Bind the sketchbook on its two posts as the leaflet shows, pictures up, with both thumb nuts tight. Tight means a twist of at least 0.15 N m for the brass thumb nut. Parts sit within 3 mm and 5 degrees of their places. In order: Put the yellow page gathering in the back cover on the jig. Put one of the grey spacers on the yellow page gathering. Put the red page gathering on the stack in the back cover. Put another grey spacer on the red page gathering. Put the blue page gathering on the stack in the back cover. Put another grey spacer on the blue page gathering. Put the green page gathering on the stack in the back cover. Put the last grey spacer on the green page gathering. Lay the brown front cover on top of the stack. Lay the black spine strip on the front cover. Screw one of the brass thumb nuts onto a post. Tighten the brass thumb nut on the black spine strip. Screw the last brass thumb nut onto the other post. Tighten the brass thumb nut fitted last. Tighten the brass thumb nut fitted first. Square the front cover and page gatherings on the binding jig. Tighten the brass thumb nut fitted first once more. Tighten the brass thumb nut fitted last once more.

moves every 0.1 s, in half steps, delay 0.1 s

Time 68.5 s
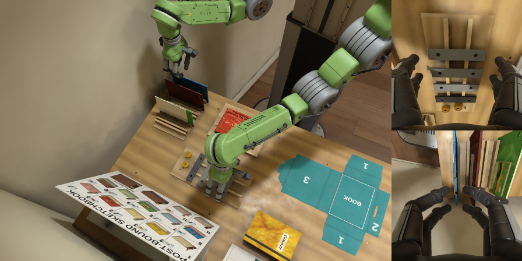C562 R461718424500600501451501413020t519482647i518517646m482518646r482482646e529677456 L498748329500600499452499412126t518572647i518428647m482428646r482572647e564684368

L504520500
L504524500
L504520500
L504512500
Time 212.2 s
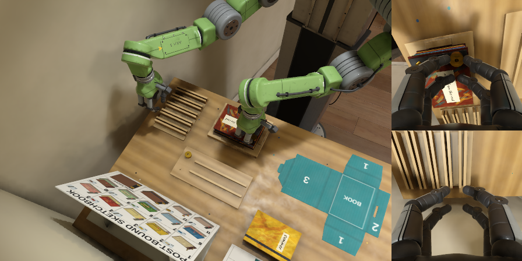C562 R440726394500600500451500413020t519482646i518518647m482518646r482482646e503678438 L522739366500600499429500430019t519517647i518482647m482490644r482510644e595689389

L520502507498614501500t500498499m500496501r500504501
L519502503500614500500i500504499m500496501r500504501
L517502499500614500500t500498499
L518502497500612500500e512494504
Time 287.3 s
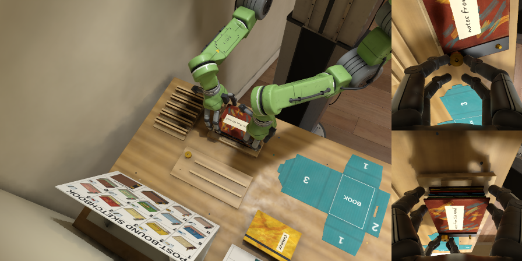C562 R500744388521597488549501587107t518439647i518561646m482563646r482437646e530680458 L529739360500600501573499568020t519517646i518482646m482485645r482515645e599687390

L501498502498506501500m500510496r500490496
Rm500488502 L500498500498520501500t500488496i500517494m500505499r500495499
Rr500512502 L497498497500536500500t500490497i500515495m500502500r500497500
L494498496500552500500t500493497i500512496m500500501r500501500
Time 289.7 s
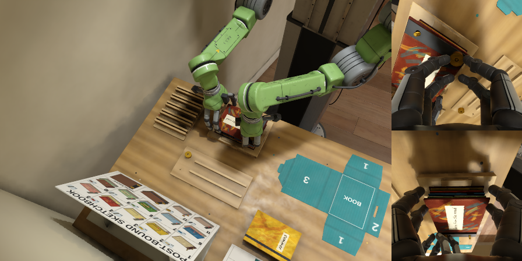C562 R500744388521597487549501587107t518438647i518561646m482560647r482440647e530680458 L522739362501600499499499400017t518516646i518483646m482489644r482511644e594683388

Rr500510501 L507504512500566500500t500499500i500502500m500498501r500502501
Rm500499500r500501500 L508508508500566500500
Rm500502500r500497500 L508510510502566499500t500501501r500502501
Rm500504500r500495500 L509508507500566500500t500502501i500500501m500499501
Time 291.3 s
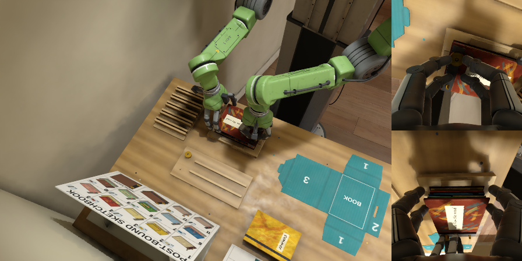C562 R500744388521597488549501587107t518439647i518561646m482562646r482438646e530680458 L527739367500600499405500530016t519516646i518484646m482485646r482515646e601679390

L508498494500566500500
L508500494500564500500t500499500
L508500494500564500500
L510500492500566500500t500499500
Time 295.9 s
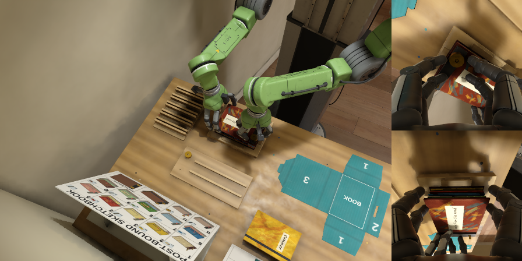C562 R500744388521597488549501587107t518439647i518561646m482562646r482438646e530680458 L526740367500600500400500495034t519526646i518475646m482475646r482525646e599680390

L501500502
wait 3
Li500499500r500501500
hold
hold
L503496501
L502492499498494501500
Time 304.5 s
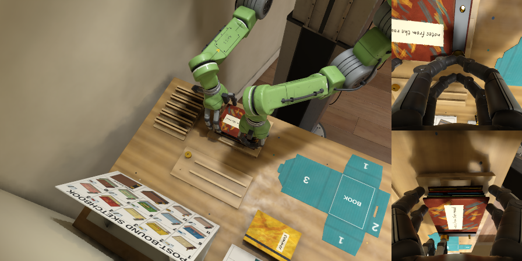C562 R501744388521597487549501587107t518439647i518561646m482562646r482437647e530680458 L524737359501600501591500458000t518505646i518493646m482495647r482505647e594686387

Rr500502500 L506512500498496501500t500515501i500487501m500486499r500514499
L506510500498490501500t500519502i500482502m500481500r500519500
L508508499498480501500t500519503i500481503r500517501
L510508498497470499500t500514503i500483503
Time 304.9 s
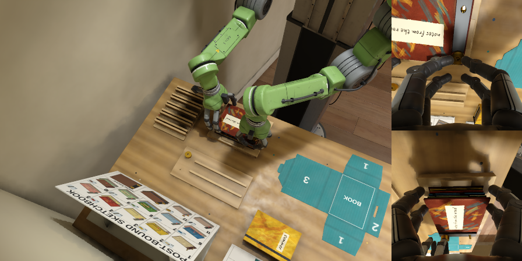C562 R500744388521597488549501587107t518438647i518561646m482563646r482438646e530680458 L525739359501600501592499462021t518519645i518482645m482480646r482519646e594686388

L506500498498466501500t500504501i500495501
L504500500498470501500t500499500
L504502500500478500500i500502500
L504504500
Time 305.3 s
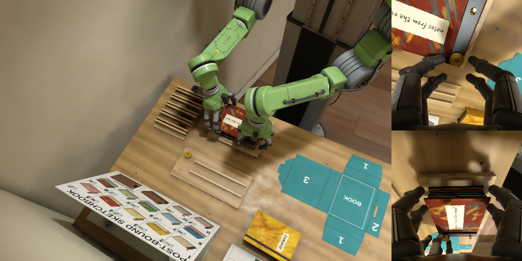C562 R500744388521597488549501587107t518438647i518561646m482564646r482437646e530680458 L526739359501600500598499482037t518526647i518473647m482475647r482525647e595687388

L502504499
hold
hold
hold
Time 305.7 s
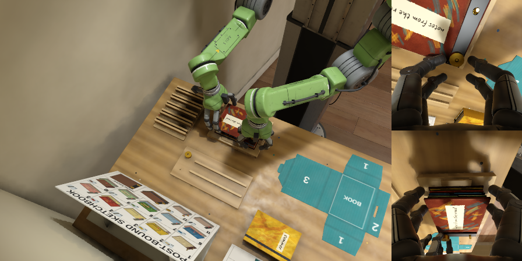C562 R500744388521597488549501587107t518438647i518561646m482563646r482437646e530680458 L526740358501600500599499485035t518525647i518474647m482475647r482525647e595687388

hold
hold
hold
hold
hold
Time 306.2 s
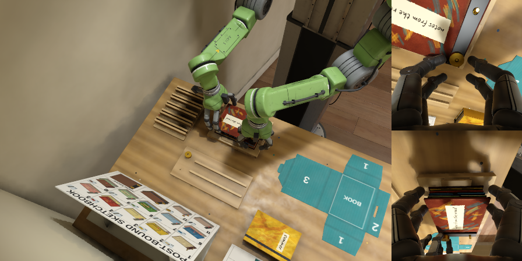C562 R500744388521597488549501587107t518438647i518561646m482564646r482437646e530680458 L526740358501600500599499485035t518525647i518474647m482475647r482525647e595687388

hold
hold
Rm500498500 L503504501
L503506503
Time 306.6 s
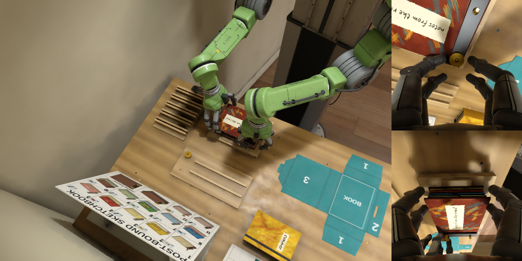C562 R500744388521597488549501587107t518438647i518561646m482563646r482438646e530680458 L526740358501600500599499485035t518525647i518474647m482475647r482525647e595687388

hold
Rm500498501
L501500502
Rm500497501
Lt500497500i500504500m500503500r500497500
Rr500502501 Lt500495500i500506500m500505500r500494500
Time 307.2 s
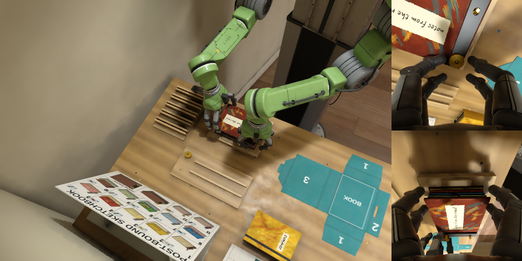C562 R500744388521597488549501587107t518439647i518561646m482562647r482438646e530680458 L526741359501600500599499485035t518525647i518474647m482475647r482525647e596687388

Lt500495500i500506500
Lt500495500i500506500m500505500r500494500
Lt500495500i500505500m500505500r500495500
Rm500496500 Lt500498500i500501500m500502500r500499500
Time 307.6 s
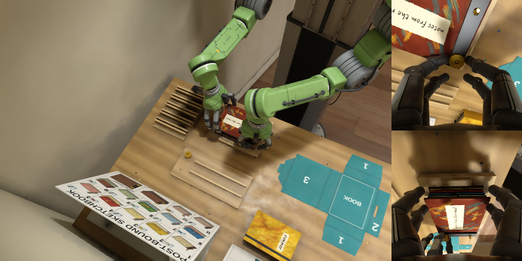C562 R500744388521597488549501587107t518439647i518561646m482562647r482438647e530680458 L526741359501600500599499485023t518519647i518480647m482480647r482520647e596687388

Rr500502500 Lt500494498i500511496m500509497r500491497
Lt500487494i500520491m500517492r500482492
Lt500485493i500524489m500520491r500479490
Rm500497501 Li500522491m500512495r500488494
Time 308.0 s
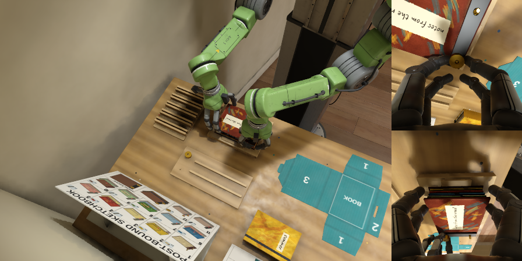C562 R500744388521597488549501587107t518439647i518561646m482562646r482438647e530680458 L526741359501600500599499485019t518517646i518482647m482490643r482509644e596687388

Li500522491r500491496
Rm500496501r500503500 Lt501486495r500492497
Rm500496501 Li500521492m500507497
Lt500487495r500493497
Li500519493m500506498r500494497
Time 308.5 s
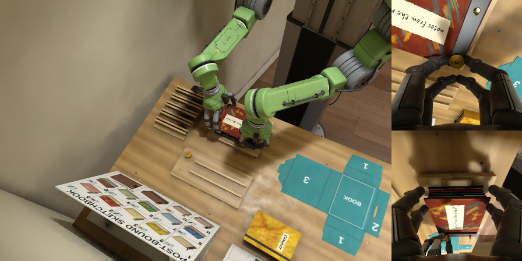C562 R500744388521597488549501587107t518439647i518561646m482562646r482438646e530680458 L526741359501600500599499485018t518517646i518483647m482493643r482506643e596687388

Rr500503501 Lt500489496i500517493m500504499r500495498
Li500516494m500503499r500497499
L503498501500502500500t500491497i500515495m500502500r500498500
L501498502500512500500i500514496m500501500r500499500
L498498501500522500500t500492497i500513496m500501500
Rm500495501 L498498501500520500500t500493498i500511496m500499500r500501500
Lt500494498i500510497m500497501r500502501
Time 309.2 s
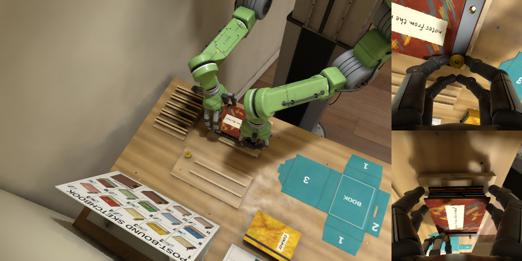C562 R500744388521597488549501587107t518439647i518561646m482562646r482438646e530680458 L525741359501600500597499475018t518517646i518483647m482493643r482506643e595687388

Lt500495498i500508497m500496501r500503501
Lr500503501
L503500501499502503500t500496499i500507498m500497501r500503501
L499500503501514502500t500494498i500509497m500501500r500500499
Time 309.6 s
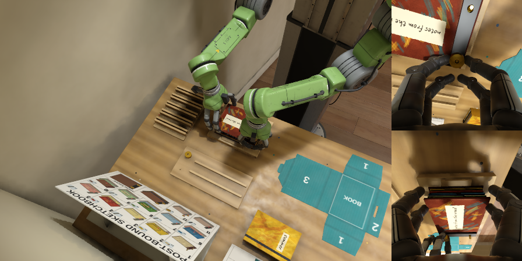C562 R500744388521597488549501587107t518439647i518561646m482562647r482438646e530680458 L525741359501600500596499473019t519517647i518482647m482489644r482509644e595687388

L497500503500524500500t500492498i500512496m500503499r500497499
L499500503500520500500
Lt499492497
Rr500504501 Lt499493497i501510496r500500499
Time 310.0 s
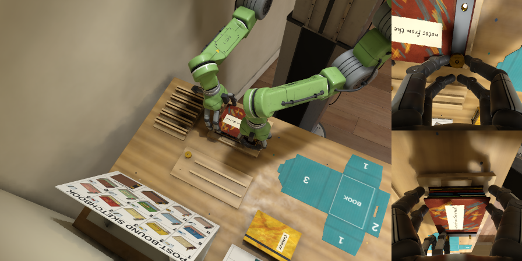C562 R500744388521597488549501587107t518439647i518561646m482562647r482438646e530680458 L525741359501600500592499462018t519517647i518483647m482491644r482507644e595687388

Lt499495498i501508497m500498501r500502501
L501500502500502500500t499496499i501507498m500496502r500504502
L499498503500516500500t500495498i501508497m500498501r500502501
L495498504500528500500t500494498i501509497
L497498503500522500500i501509497
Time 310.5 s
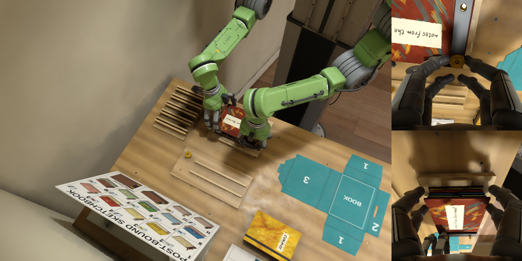C562 R500744388521597488549501587107t518439647i518561646m482562647r482438647e530680458 L524741359501600500591499458019t519518647i518483647m482489645r482510645e595687388

L499498503500510500500i501508498r500499500
Li501509497m500501499r500499499
Li501509497
L501498502500502500500i501509497
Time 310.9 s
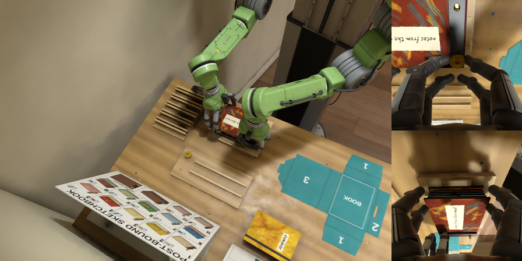C562 R500744388521597488549501587107t518439647i518561646m482562647r482438647e530680458 L524741359501600500586499449019t519518647i518483647m482490644r482509644e594687388

L499500503500516500500t499493497i502510497m500501500r500499500
Rr500504501 L497500503500528500500t499492497i502511496m500502499r500498500
L497498503500524500500i502511496
Lt500492498i500511496m500503499r500497499
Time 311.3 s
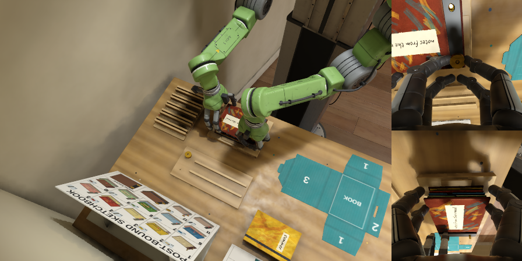C562 R500744388521597488549501587107t518439647i518561646m482561647r482439647e530680458 L523741359501600500579499439016t519516646i518485646m482491643r482507644e594687388

Lt500493498m500501500r500499500
Li500509497
Rr500503500 Lt500495498i500506498m500499500r500501500
Rm500496501 Lt500498500i500502500m500500499r500500499
Rr500502500 Lt500501500i500499500m500500499r500500499
Lt500501500m500499500r500501500
Lt500502500i500498500m500498501r500502501
Lt500502500i500498500m500497501r500503501
Rr500502501 L503500501t500506499i500495499m500492501r500509501
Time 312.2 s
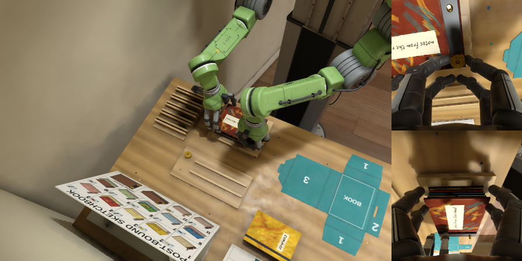C562 R500744388521597488549501587107t518439647i518561646m482561647r482439646e530680458 L523741360501600500578499438020t519518647i518483647m482491643r482508643e594686388

Lt499506500i500494500m500489502r500513502
Rm500497501 Lt499504500m500489502r500512502
Li500497500m500492502r500508502
L501498502498498501500i500498500r500505501
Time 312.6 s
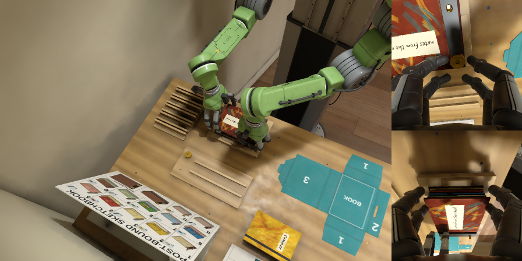C562 R500744388521597488549501587107t518439647i518561646m482561647r482439647e530680458 L523741360501600500578499438031t518524647i518477647m482481645r482519645e594686388

Rm500497500 L504498500498484501500
L506500498500468500500
Rr500502500 L507500497500460500500
L507498497500460500500
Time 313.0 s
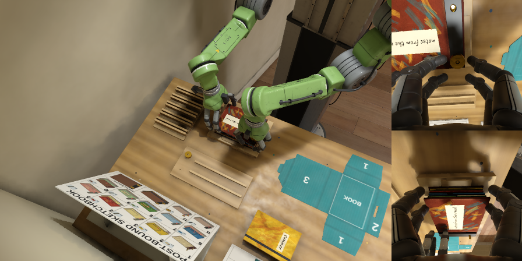C562 R500744388521597488549501587107t518439647i518561646m482561647r482439647e530680458 L524741359501600500584499447033t518525647i518476647m482477646r482524646e594687388

L508498499500460500500
L508498499500460500500m500499501
L508498499500460500500
L508498499500462500500
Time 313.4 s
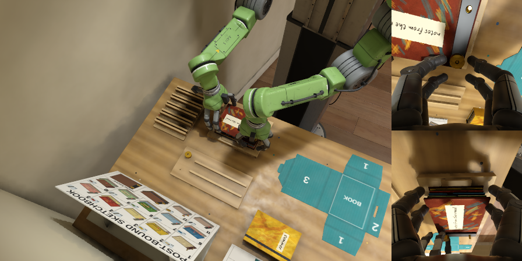C562 R500744388521597488549501587107t518439647i518561646m482561647r482439647e530680458 L525741359501600500596499473033t518525647i518476647m482476646r482524646e595687388

L506500500500476500500
L503500501500490500500
Rm500498500
hold
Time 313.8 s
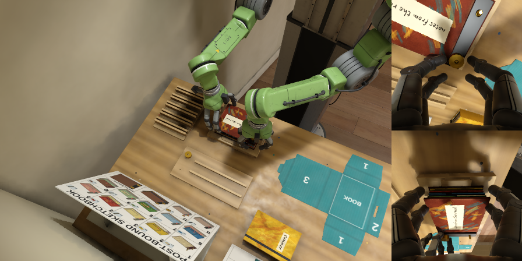C562 R500744388521597488549501587107t518439647i518561646m482561647r482439647e530680458 L526741358501600500600499491033t518525647i518476647m482475647r482524646e596687388

hold
L503498501
hold
hold
Rm500498501r500501500
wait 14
Rr500501501
Lt500499500i500501500m500502500
Rm500498500 Lt500495500i500505500m500506500r500496501
hold
Lt500495500i500505500m500506500r500495500
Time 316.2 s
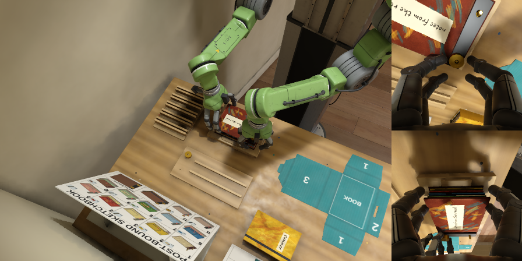C562 R500744388521597488549501587107t518439647i518561646m482561647r482438647e530680458 L526741358501600500600499490030t518523647i518477647m482477647r482523646e596687388

Rr500502500 Lt500495500i500505500m500506500r500494500
Lt500495500i500501500m500506500r500494500
Lt500500499m500506500r500494500
Lt500500499m500506499r500494499
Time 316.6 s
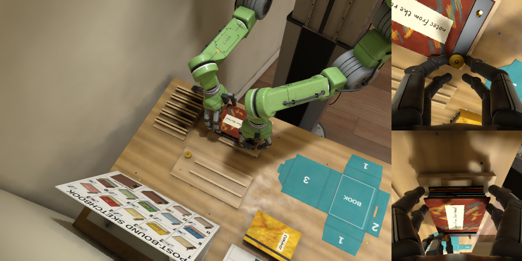C562 R500744388521597488549501587107t518439647i518561646m482561647r482439647e530680458 L526741358501600500600499490022t518518647i518480647m482485647r482517647e596687388

Lm500506499r500494499
Lm500506500r500495500
Rr500501500 Lm500505500r500495500
Lm500504500r500495500
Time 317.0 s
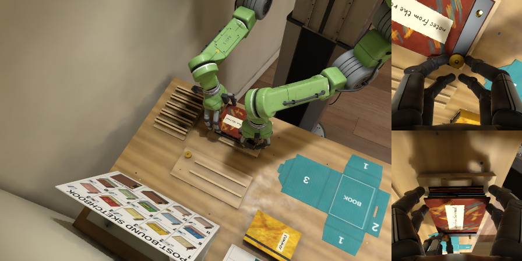C562 R500744388521597488549501587107t518439647i518561646m482561646r482439647e530680458 L526741358501600500600499490023t518519647i518480647m482492647r482510646e596687388

Lm500501500r500497500
Lt500486495i500520492m500519490r500482491
Lt500476489i500535482m500533478r500468479
Lt500477489i500534482m500532478r500469479
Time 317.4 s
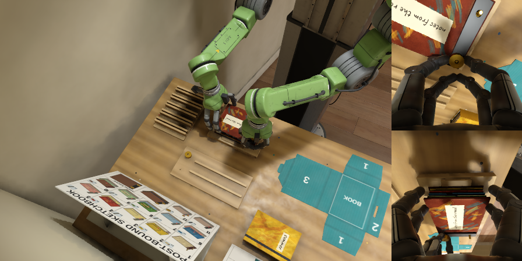C562 R500744388521597488549501587107t518439647i518561646m482561646r482438647e530680458 L526741359501600501600499490019t518517646i518482646m482495646r482506646e596687388

L498498501498518501500t500476488i500535482m500532478r500468479
L496498500500544500500t500473486i500538478m500536474r500465475
L492498501500562500500t500470484i500541475m500539470r500462471
L492496506501570502500t500470483i500543473m500540468r500460469
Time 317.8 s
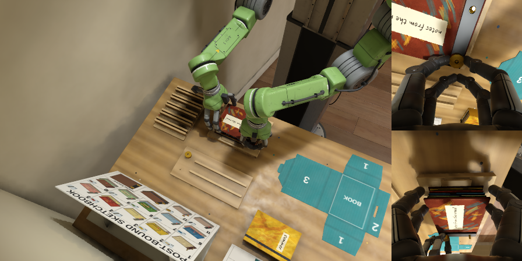C562 R500744388521597488549501587107t518439647i518561646m482561646r482438647e530680458 L525741358501600500596499471017t518516646i518483646m482496646r482506646e595687388

Rr500502500 L493496509501572502500t500476488i500536480m500534476r500467477
L496498510500570500500t500481491i500530485m500528482r500473483
L497498508500552500500t500486494i500522490m500523487r500478487
Rr500501500 L500500504500526500500m500521487r500477487
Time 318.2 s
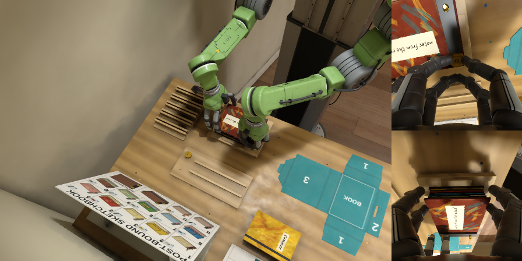C562 R500744388521597488549501587107t518439647i518561646m482563646r482438646e530680458 L523740360501600499571499430011t519514645i518486645m482498645r482506646e594686388

Rm500498501r500501500 Lt499483492i500525487m500524485r500472483
Lt499502501i500501500m500500501r500495498
L503504503500502500500t499489496i500519492m500515492r500479489
Rr500501501 L503506507502530499500t499476488i500535480m500530478r500463474
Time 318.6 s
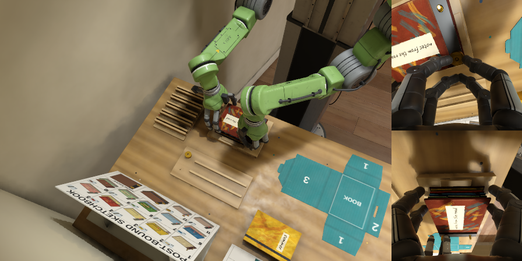C562 R500744388521597488549501587107t518439647i518561646m482564646r482437646e530680458 L523740359500600499567499426015t519516646i518485645m482499645r482509647e594686388

Rm500497500e500502500 L501508513500570500500t499470483i500542472m500538468r500456465e501490502
L504512516499574498500t500475485i500538474
L508516508499542498500t500481489i500529483m500537471
Lt501512506i500490508m500494505r500498501
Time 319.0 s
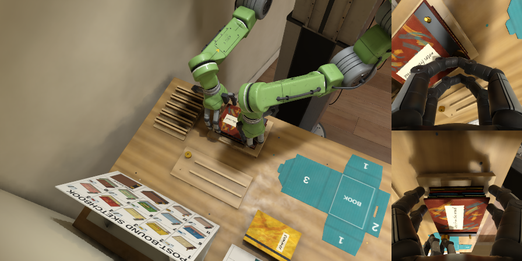C562 R500744388521597487549501587107t518439647i518561646m482563646r482436646e530680458 L522739362501600499534499406000t518504640i518498638m482502641r482507646e593684388

L505512496i500491509r500497501
hold
Lt500508504i500497504
Li500500503
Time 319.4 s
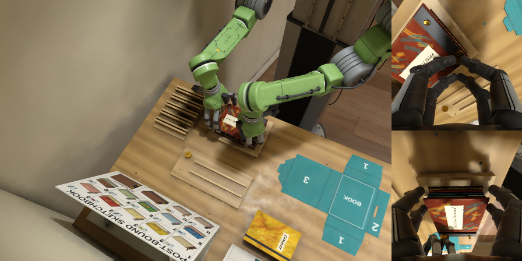C562 R501744388521597487549501587107t518439647i518561646m482563646r482436646e530680458 L522738362501600500532499405006t519514645i518491644m482495646r482507648e593684387

Rr500502500 Lt500504502
Lm500501500
Li500500503
hold
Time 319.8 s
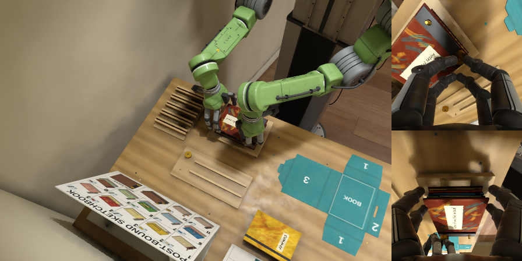C562 R501744388521597487549501587107t518439647i518561646m482563646r482436646e530680458 L522738362501600500532499405008t519518646i518493644m482494647r482507648e593684387

Li500500502
Li500500502
hold
hold
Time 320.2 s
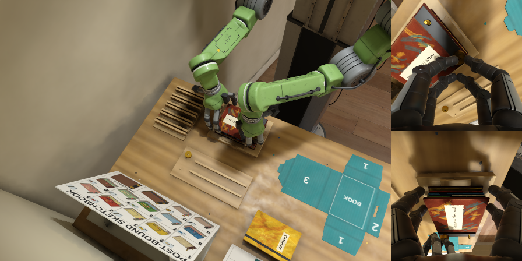C562 R501744388521597487549501587107t518439647i518561646m482563646r482436646e530680458 L522738362501600500532500405008t519519647i518495644m482494647r482507648e593684387

Lt500499500i500499503
hold
Li500499503
hold
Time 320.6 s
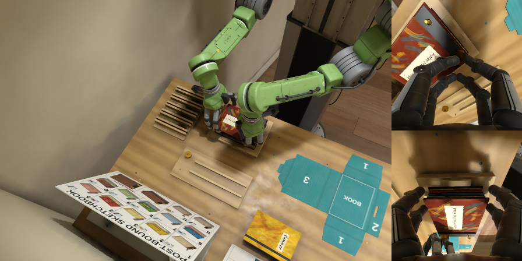C562 R500744388521597487549501587107t518439647i518561646m482562646r482436646e530680458 L521738362501600500532499405006t519519647i518497643m482494647r482506648e593684387

Li500499503
Lt500494498i500502500m500510496r500490495
Lt500481492i500518490m500527484r500473484
Lt500497500i500498503m500502499r500498499
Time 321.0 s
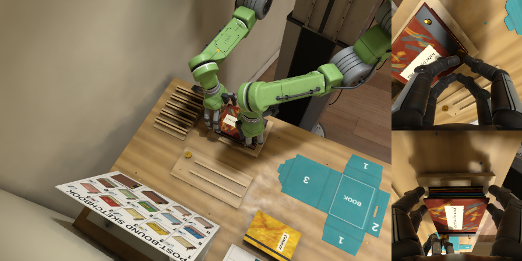C562 R501744388521597487549501587107t518439647i518561646m482563646r482436646e530680458 L521738362501600500532499405003t519516646i518498643m482495647r482506647e593684387

Lt500503501i500494503m500502499r500498499
Lt500492497i500509496m500524487r500477488
Lt500478489i500525483m500537474r500464475
Lt500472484i500533475m500542465r500458465
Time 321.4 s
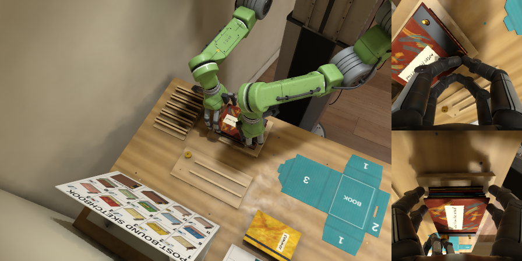C562 R501744388521597487549501587107t518439647i518561646m482563646r482437646e530680458 L522739361501600499532499405000t519512644i518500641m482496646r482504646e593684387

Lt500475486i500530477
Li500527480m500540467
Lt499477487i500527481m500538469
hold
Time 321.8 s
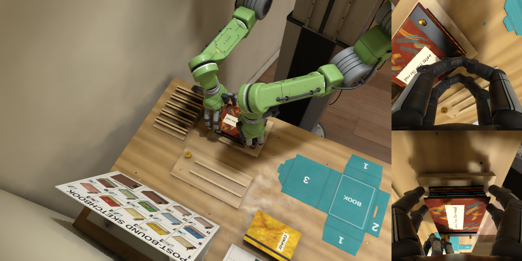C562 R501744388521597488549501587107t518439647i518561646m482562646r482438646e530680458 L522739361501600499532499405000t519509643i518505638m482501643r482506647e593684388

Lm500536471
L503508501t500482490i500519487m500529478r500463472
L503502501t500497498i500498500m500508493r500487491
L503500501t500512503i500476507m500480503r500512499
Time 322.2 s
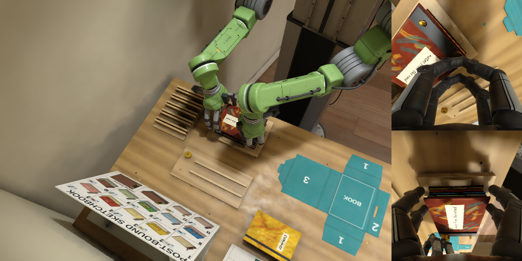C562 R501744388521597488549501587107t518439647i518561646m482562646r482438646e530680458 L522739361502600499532499405000t518510643i518505638m482502642r482507647e593684388

Lt500515504i500471509m500473506r500518500
Li500478506
Li500483505
Li500491502
